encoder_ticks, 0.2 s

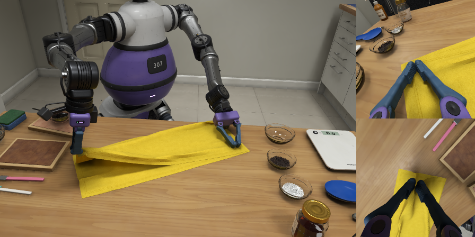R joints 96 48 -91 39 77 -96 -80, 590 -600 872, -4 -21 -98, -95 32 -3, 2. L joints 77 -21 -116 16 -125 13 56, 770 -126 768, 82 -39 -42, -44 -90 -1, 0. Torso joints 83. Camera 1231 -802 1356, -64 56 -53, 65 76 2
3142,2589,1016,2494,2928,957,1133,2,2928,1813,730,2234,623,2196,2687,0,83

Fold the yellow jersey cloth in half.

3133,2599,1024,2507,2912,1017,1148,6,2925,1811,732,2229,632,2195,2676,0,82
